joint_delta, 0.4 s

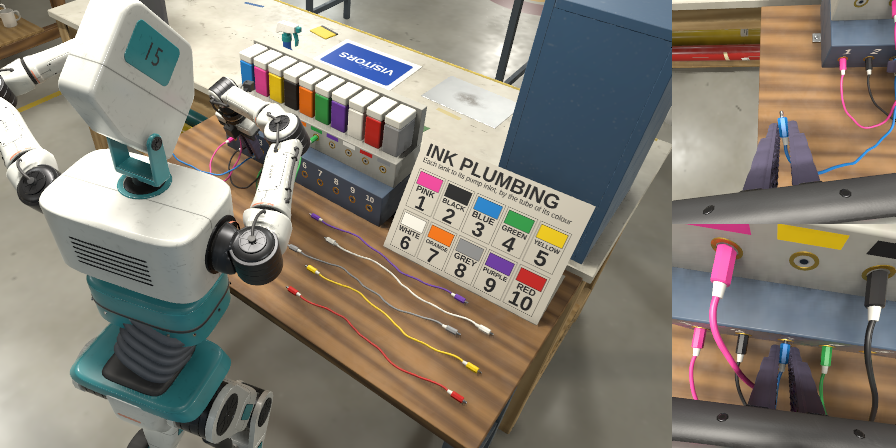R joints 103 -9 -108 55 -90 78 -99, 600 50 60, 35 -11 -93, -30 -96 0, 13. L joints 120 60 -101 98 -84 84 -150, 535 315 191, 37 -6 -93, -16 -99 0, 13. Torso joints 331. Base. Camera -613 -623 1071, 69 24 -69, 35 -94 3

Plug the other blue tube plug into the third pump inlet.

R495495497476496498485487 L499499500498500500499488 B500500500
